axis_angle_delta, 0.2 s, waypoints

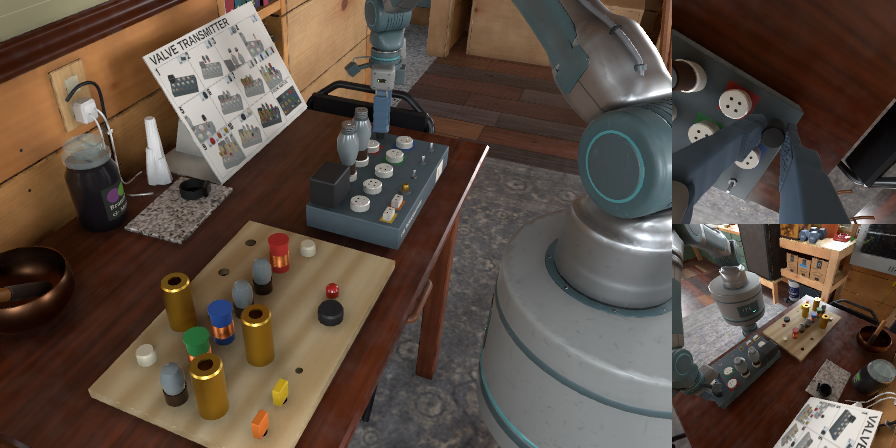R 617 -342 84, 0 1 -100, 46 -89 -1, 24. Camera -32 694 696, 48 -64 -59, -80 -60 0

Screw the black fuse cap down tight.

position: -0.3 -0.1 -0.1; rotation: -0.01 0.02 -1.00 29.0; gripper: 0.0
